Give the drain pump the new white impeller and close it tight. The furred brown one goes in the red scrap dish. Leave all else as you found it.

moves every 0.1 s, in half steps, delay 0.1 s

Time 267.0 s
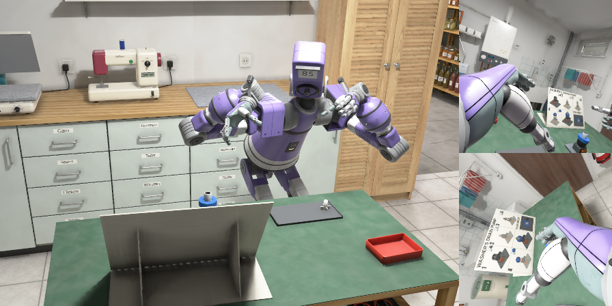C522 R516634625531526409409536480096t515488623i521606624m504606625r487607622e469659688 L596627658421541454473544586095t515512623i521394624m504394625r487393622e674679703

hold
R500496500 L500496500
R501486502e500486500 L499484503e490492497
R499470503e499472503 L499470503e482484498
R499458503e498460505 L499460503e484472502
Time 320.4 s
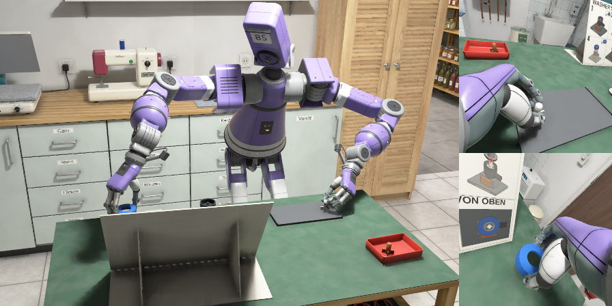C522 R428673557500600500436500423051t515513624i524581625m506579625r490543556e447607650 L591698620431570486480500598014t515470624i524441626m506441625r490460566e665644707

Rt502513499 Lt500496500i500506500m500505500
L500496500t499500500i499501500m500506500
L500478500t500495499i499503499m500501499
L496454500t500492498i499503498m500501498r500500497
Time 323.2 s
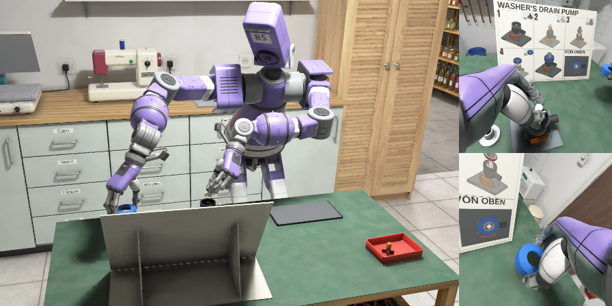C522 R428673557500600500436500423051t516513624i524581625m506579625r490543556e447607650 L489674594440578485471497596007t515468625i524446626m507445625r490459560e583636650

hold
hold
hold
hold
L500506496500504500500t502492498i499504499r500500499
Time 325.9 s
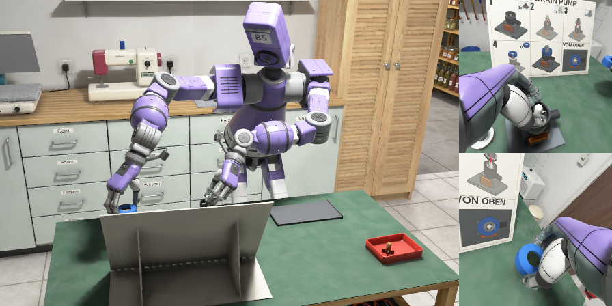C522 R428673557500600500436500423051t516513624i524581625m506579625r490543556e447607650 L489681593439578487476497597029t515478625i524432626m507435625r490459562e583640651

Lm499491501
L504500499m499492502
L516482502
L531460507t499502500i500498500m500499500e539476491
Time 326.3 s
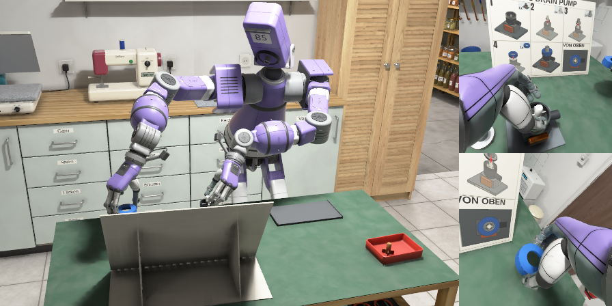C522 R428673557500600500436500423051t516513624i524581625m506579625r490543556e447607650 L489681592439578487475497597038t516479624i524428625m506424625r490459566e583640651

L549462511499500503500m501502500e559480492
L563486514498500505500t500504500i500496500m501500500e577502500
L575524516495500510500t500506500i500494500m500497500e590530510
L580556518495500515500t500503500i500497500m500498500e595552523
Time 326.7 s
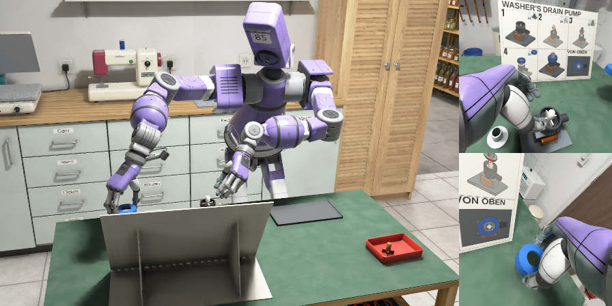C522 R428673557500600499436500423051t516513624i524581625m506579625r490543556e447607650 L499674595437577486475498597041t515481624i524425625m507424625r490459566e595638649

L583568519495500515500t500507500i500493500m500494500e593560535
L583570519495500515500t500502500i500498500m500498500e588562543
L571562517494500513500t500507500i500493500m500493500e572554543
L557550514495500510500t500508500i500493500m500493500
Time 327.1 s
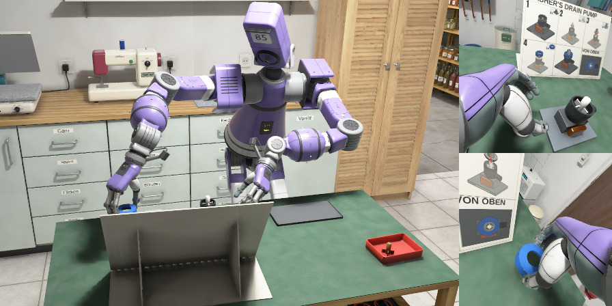C522 R428673557500600500436500423051t516513624i524581625m506579625r490543556e447607650 L516687598430569482475499597053t515487624i524419625m506419625r490459566e614649656

L533530508
hold
hold
hold
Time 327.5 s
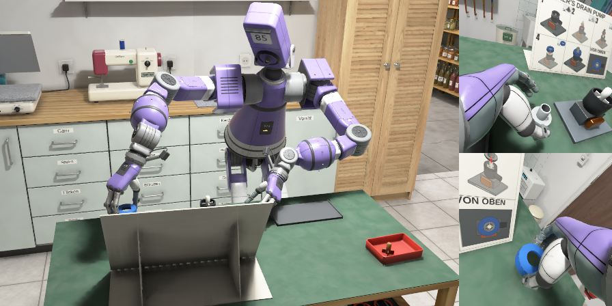C522 R428673557500600499436500423051t516513624i524581625m506579625r490543556e446607650 L524693600427565481475500597067t515494624i524412625m506412625r490459566e622655662

L493510492t500495500i500503500m500503500
L484520487t500493500i500508500m500508500
L480524486i500511500m500511500
L482522488t500493500i500507500m500506500
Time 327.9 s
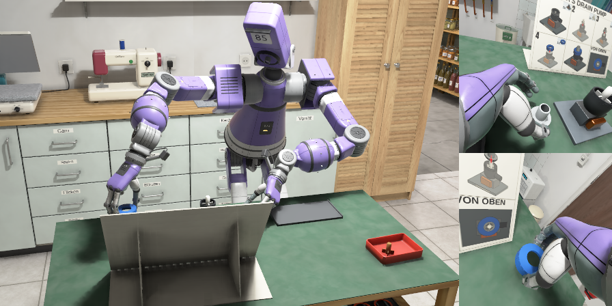C522 R428673557500600500436500423051t516513624i524581625m506579625r490543556e446607650 L522695599427565481475500597061t515491624i524415625m506415625r490459566e620656661

L483518489t500489500i500505500m500505500
L484516493t500489500i500507500m500507500
L490510497t500490500i500512500m500512500
Lt500491500i500512500m500512500
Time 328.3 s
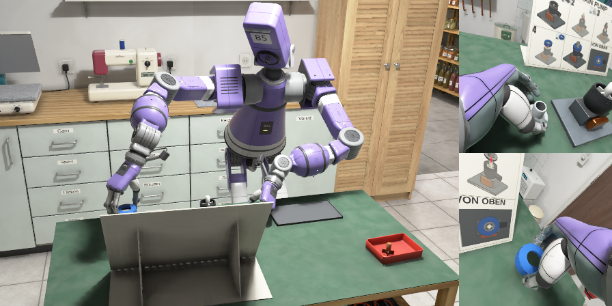C522 R428673557500600500436500423051t516513624i524581625m506579625r490543556e446607650 L518700597427565481475500597041t515481624i524424625m506424625r490459566e615659661

Lt500491500i500512500m500512500
L500500500t500491500i500505500m500506500
Lt500497500i500505500m500505500
Lt500498499i499501499m500502499
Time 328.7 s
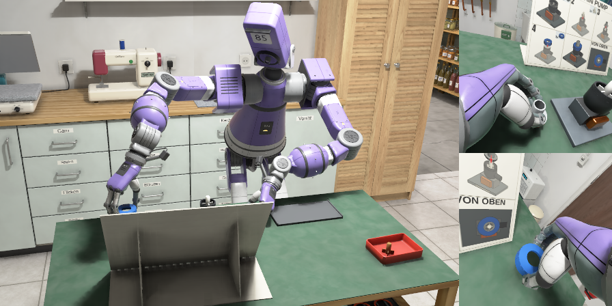C522 R428673557500600500436500423051t516513624i524581625m506579625r490543556e446607650 L518700597427565481475500597020t515472625i524437626m507437626r490459566e615659661

L500496500t500495498i499504499m500504498r500500497
L500480500i499502499e503482492
L498458501t501491498i500505499m500505498e506470487
L493434498500502500500r500500497e506460483
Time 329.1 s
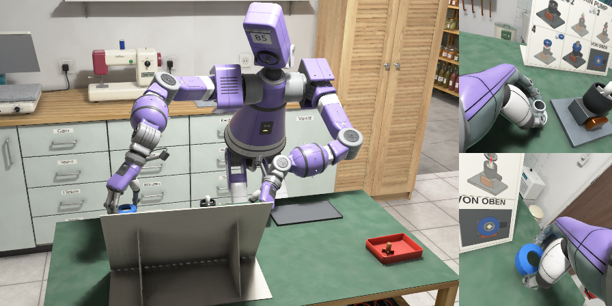C522 R428673557500600500436500423051t516513624i524581625m506579625r490543556e446607650 L518698597427565481475500597019t515472624i524438625m507438625r490459564e615658660

L486414497e502450478
L477404496500504500500t500492498r500500497e492440473
L466406496500506500500e483440472
L448414494500508500500i499503499m499504499r500499497e466444473
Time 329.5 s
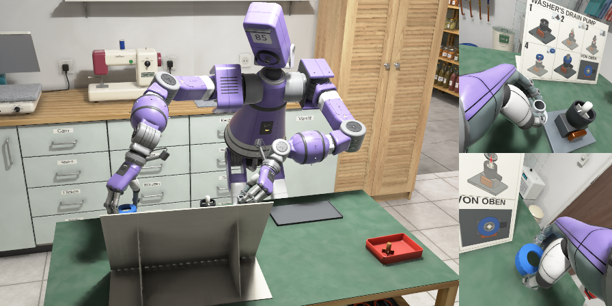C522 R428673557500600500436500423051t516513624i524581625m506579625r490543556e447607650 L515682596426565482476500597018t515472624i524439625m507438625r490459561e615648656

L432430490500510500500e447450474
L415456486500512500500e427466479
L406482485500512500500e417482485
L425508489500510500500
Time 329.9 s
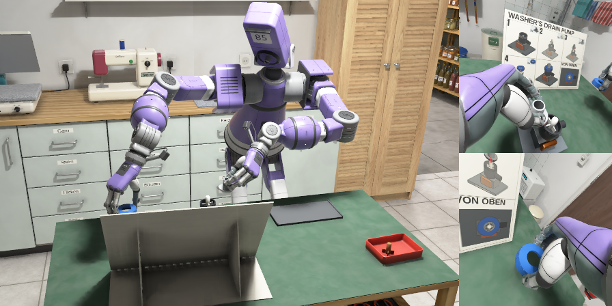C522 R428673557500600500436500423051t516513624i524581625m506579625r490543556e447607650 L501667594425565488484500599018t515472624i524439625m506438626r490458558e604638650

L452526493500506500500
L477522496
hold
hold
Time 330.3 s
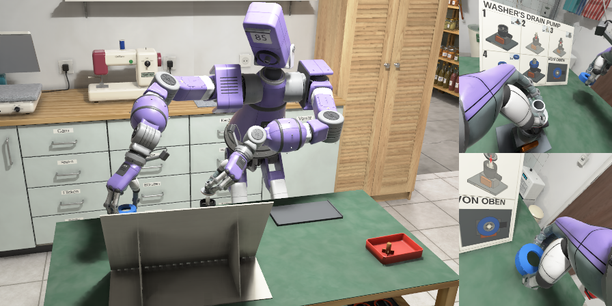C522 R428673557500600500436500423051t516513624i524581625m506579625r490543556e447607650 L489670593425565492489500599018t515472624i524439625m506438626r490458558e592639650

hold
L497508499498500490500
L495518498499500481500
L494526500501500485500
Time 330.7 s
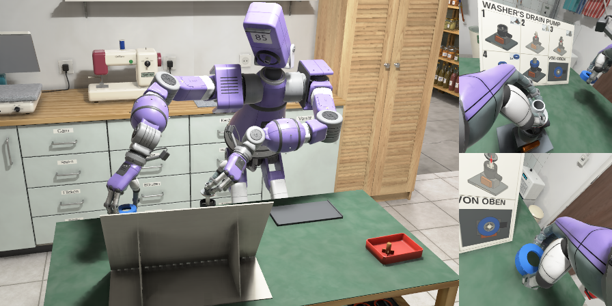C522 R428673557500600500436500423051t516513624i524581625m506579625r490543556e447607650 L489671593428569491489501599018t515472624i524439625m506438626r490458558e592638650

L498530501
L500526500499500498500e496508501
L500520500
L500514500
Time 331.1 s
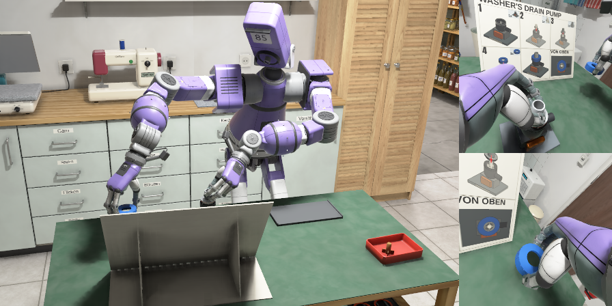C522 R428673557500600500436500423051t516513624i524581625m506579625r490543556e447607650 L489677593431572491489501599018t515472624i524439625m506438626r490458558e589639650

L500512500
L500508500
hold
hold
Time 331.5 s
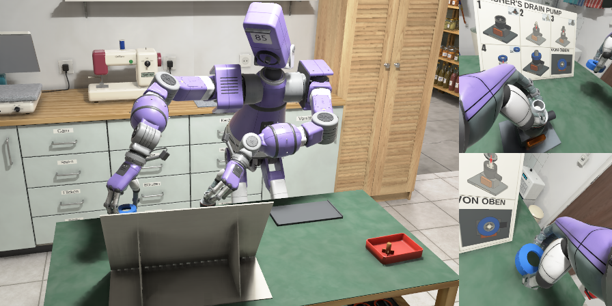C522 R428673557500600500436500423051t516513624i524581625m506579625r490543556e446607650 L488679593431572491489501599018t515472624i524439625m506438626r490458558e588640650

Lt500497499i500502499m500502499
Lt500501500i500501500m500501500
Li500499500m500499500
Lt500501500i500498500m500498500
Lt500502500i500497500m500497500
Lt500503500i500497500m500497500
Lt500508500i500490500m500490500r500501503
Lt500510500i500487500m500486499r500501505
